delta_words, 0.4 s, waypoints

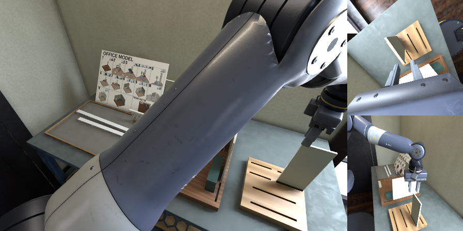R 390 386 357, -1 100 0, -64 0 -77, 30. Base. Camera 660, 1 65 76, 100 -1 0

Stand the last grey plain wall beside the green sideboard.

R right 37 near 12 ccw 15 B500500500
